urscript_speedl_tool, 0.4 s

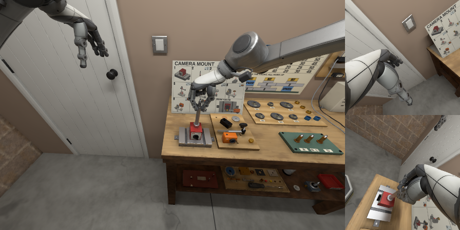R 108 300 410, 1 100 -1, -96 1 26, 6, tips 17 39 134, 26 62 135, 6 61 135, -11 47 60. L -262 131 460, 0 100 0, -5 0 -100, 104, tips 9 10 133, 25 -112 135, 7 -113 135, -11 -113 131. Base. Camera 485, 0 64 77, 100 0 0

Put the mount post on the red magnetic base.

speedl(in_tool([0.002, 0.002, -0.009, -0.01, 0.00, 1.20]), a=5) # right
rq_move(255) # right
set_thumb([0.000, 0.000, 0.000]) # right
set_index([0.000, 0.000, 0.000]) # right
set_middle([0.000, 0.000, 0.000]) # right
set_ring([0.000, 0.000, 0.000]) # right
speedl(in_tool([-0.002, -0.001, 0.001, 0.00, 0.00, 0.00]), a=5) # left
rq_move(0) # left
set_thumb([0.000, 0.000, 0.000]) # left
set_index([0.000, 0.000, 0.000]) # left
set_middle([0.000, 0.000, 0.000]) # left
set_ring([0.000, 0.000, 0.000]) # left
set_base([0.000, 0.000, 0.000])
